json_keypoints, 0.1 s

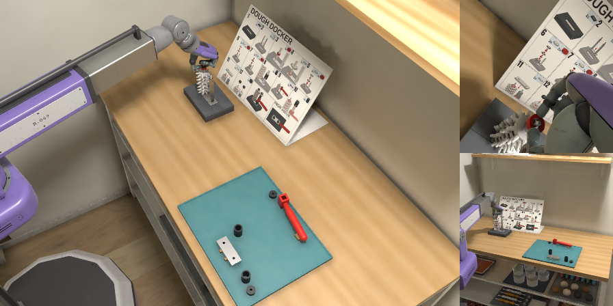R 823 -29 140, -8 2 -100, 96 -26 -8, 2, tips 18 31 104, 18 63 105, 7 33 76, -8 29 68, -17 31 61. Base. Camera 29 -940 1172, 45 44 -78, 70 -71 0
{"arm": {"points": [832.1, -30.9, 259.8, 812.3, -25.8, 141.0, 833.3, -31.5, 139.3], "thumb": [17.6, 31.0, 104.4], "index": [18.1, 63.0, 104.8], "middle": [6.7, 32.7, 75.8], "ring": [-7.9, 29.2, 68.2], "little": [-17.4, 30.7, 61.1]}, "base": [0.0, 0.0, 0.000]}

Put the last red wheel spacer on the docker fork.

{"arm": {"points": [832.5, -31.0, 252.6, 813.5, -26.2, 133.8, 832.8, -31.3, 132.2], "thumb": [17.6, 33.0, 103.1], "index": [18.2, 60.0, 103.4], "middle": [6.6, 32.7, 75.7], "ring": [-8.1, 29.2, 66.6], "little": [-16.1, 30.8, 62.6]}}
